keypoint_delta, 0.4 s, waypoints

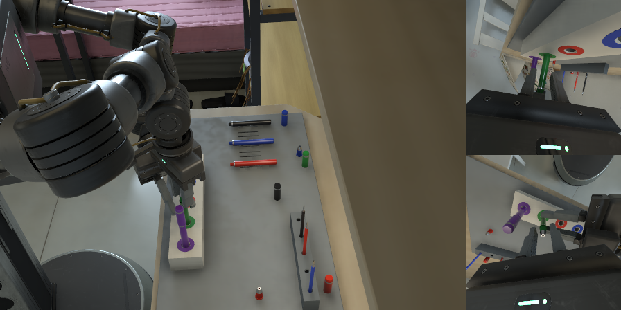R -125 708 626, 0 100 0, -60 0 80, 26. L -131 749 635, 40 49 -78, 89 0 45, 28. Base. Camera 1742, -3 70 72, 100 4 0

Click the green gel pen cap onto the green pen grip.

R502494501500499501499499500 L500500500
